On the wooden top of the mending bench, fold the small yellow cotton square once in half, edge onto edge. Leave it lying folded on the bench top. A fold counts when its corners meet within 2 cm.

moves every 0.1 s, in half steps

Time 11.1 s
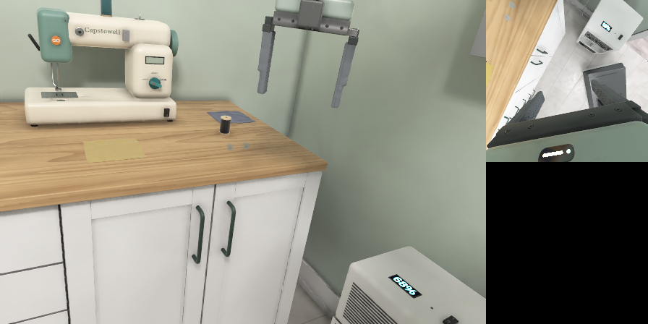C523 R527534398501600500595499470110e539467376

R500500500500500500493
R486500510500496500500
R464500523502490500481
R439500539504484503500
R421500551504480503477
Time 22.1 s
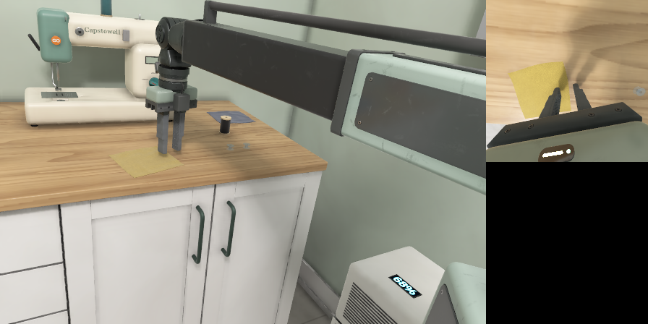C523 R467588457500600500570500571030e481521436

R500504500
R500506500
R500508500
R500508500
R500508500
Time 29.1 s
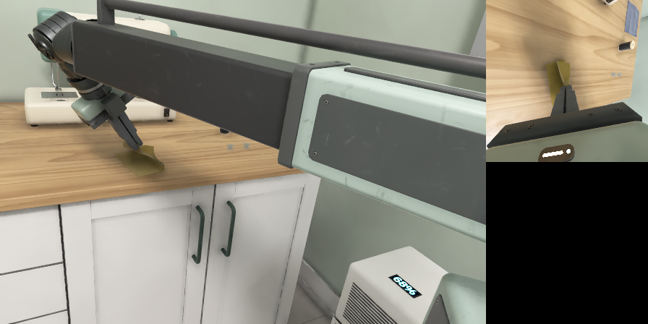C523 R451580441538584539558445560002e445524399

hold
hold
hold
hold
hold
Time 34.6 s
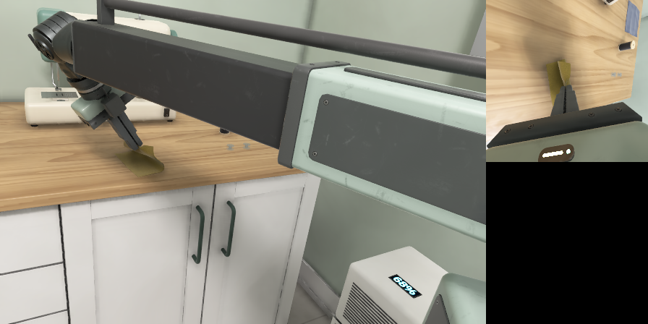C523 R451580441538584539559445560002e445524399

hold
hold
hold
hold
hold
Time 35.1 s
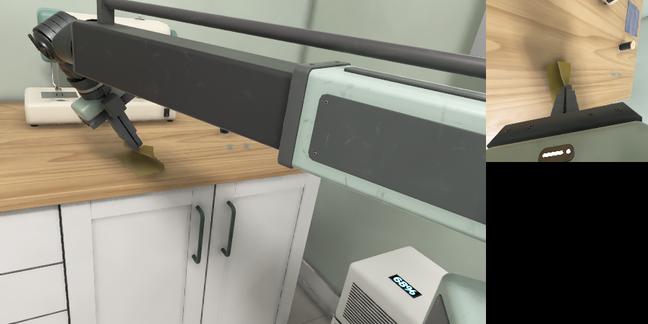C523 R451580441538584539559445560002e445524399

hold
R500504500
R500514500e500516500
R500528500e500528500
R500536500e500536500
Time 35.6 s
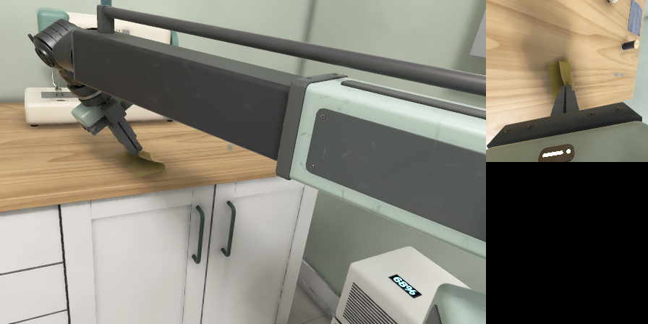C523 R451584441538584539558445560002e445527399

R500532500e500532500
R500516500e500516500
hold
hold
hold
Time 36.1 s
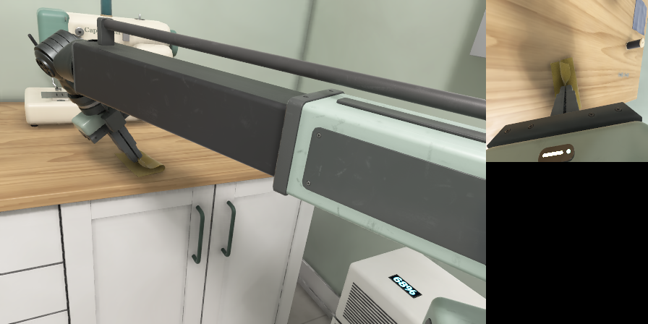C523 R451587441538584539558445560002e445531399

R500500500
hold
hold
R497500495
R493502491498500500512
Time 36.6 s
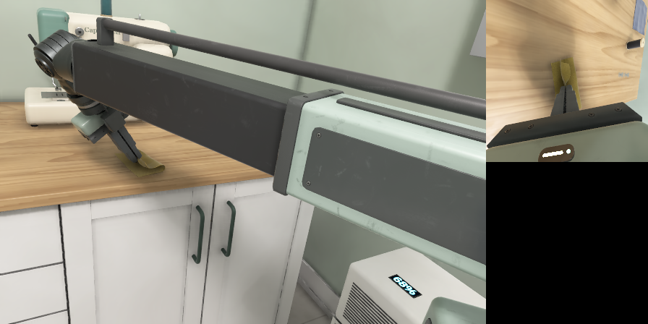C523 R451587440538584539559445560002e444531399

hold
R498500498500500500500
hold
hold
hold
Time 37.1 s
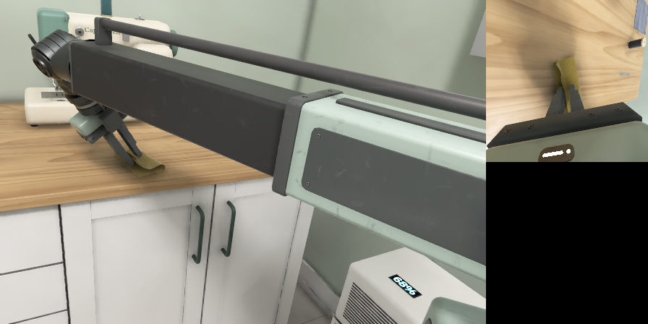C523 R450588440538584539559446560014e444531398

R498500500500500500508
hold
R498500498
R497500495
R493500493
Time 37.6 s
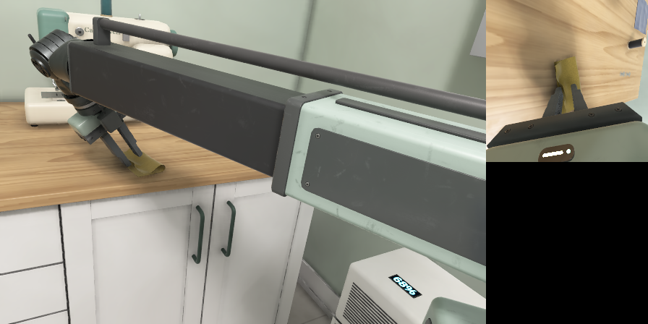C523 R450588439538584539559446560022e443531398

R488498488
R483496481502500498508
R479494479505500497500
R479492479505500497500
R481492481505500497500
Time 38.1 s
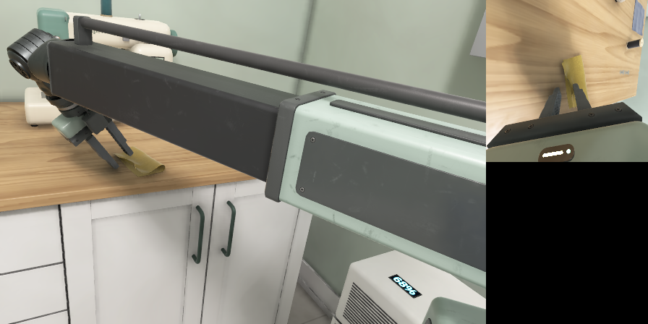C523 R445586434540582541557443559030e438531393

R486494484503500496500
R493496493
hold
hold
hold
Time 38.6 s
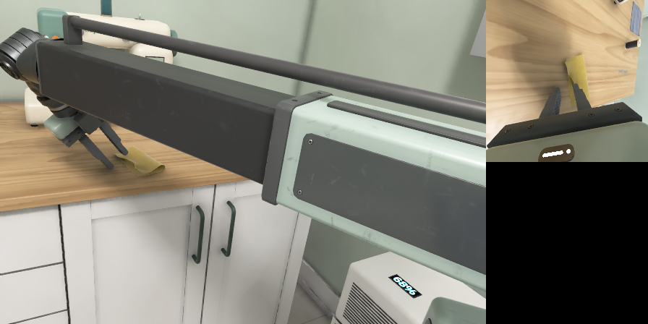C523 R443586433541581542557441558030e436531390

hold
hold
hold
hold
R500494500
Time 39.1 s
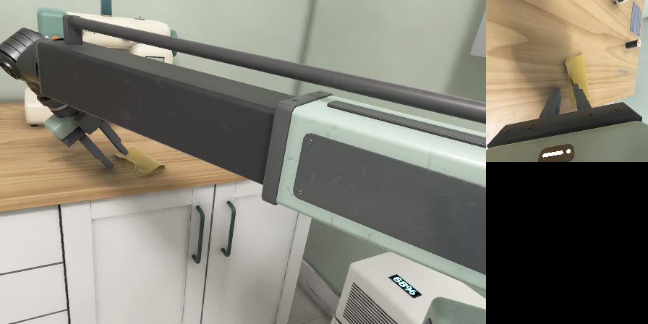C523 R443586433541581542557441558030e436531390

R500484500e500484500
R500468500e500470500
R500452500e496460497
R500442500e495454493
R500442500e495454495
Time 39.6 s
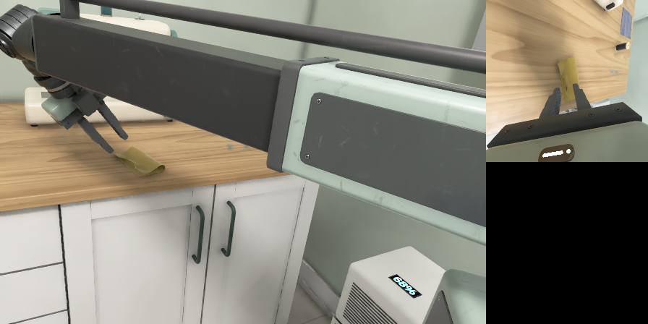C523 R443575433542580543556440557030e435523390

R500446500e497456495
R500446500e498456498
R500448500e500456498
R500456500e504456503
R500472500e506468503
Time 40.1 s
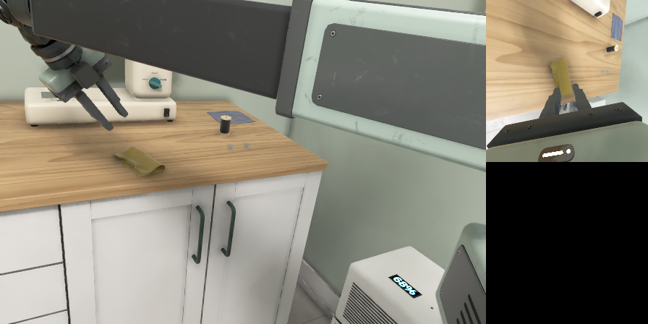C523 R443563433542581542556441558030e435510390

Re504488503
hold
R502502500
hold
hold
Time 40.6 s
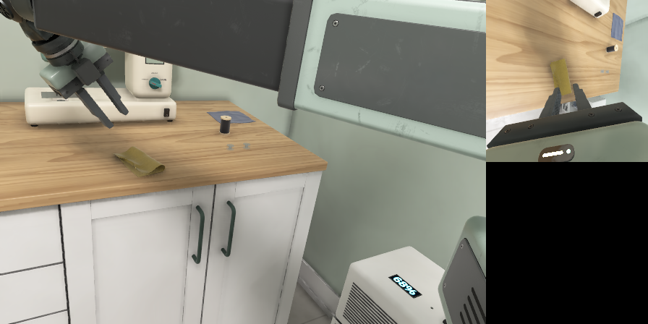C523 R443563433541581541557442558030e436509390

hold
hold
hold
hold
hold
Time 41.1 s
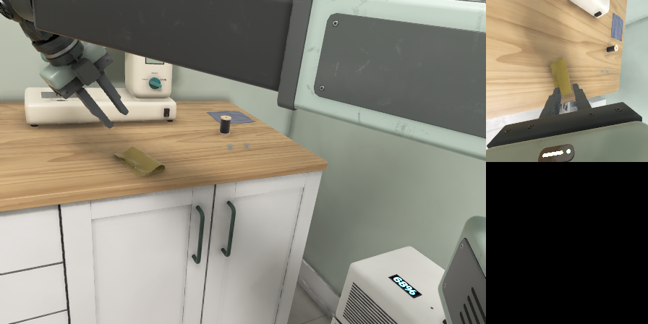C523 R443563433541581541557442558030e436509390

hold
hold
hold
hold
hold
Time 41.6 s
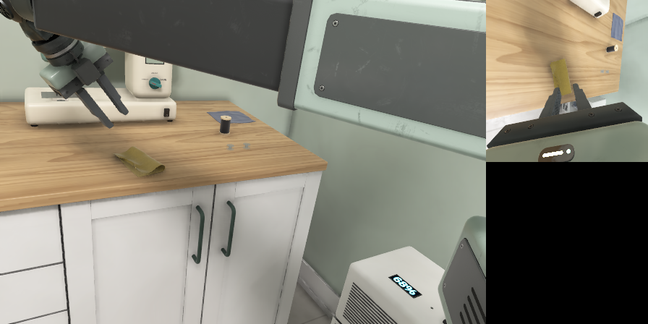C523 R443563433541581541557442558030e436509390

hold
hold
hold
hold
hold
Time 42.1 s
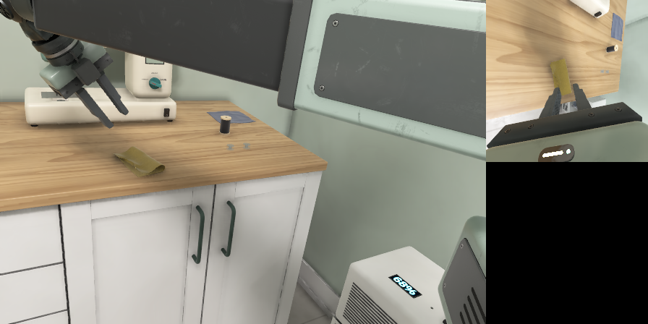C523 R443563433541581541557442558030e436509390

done
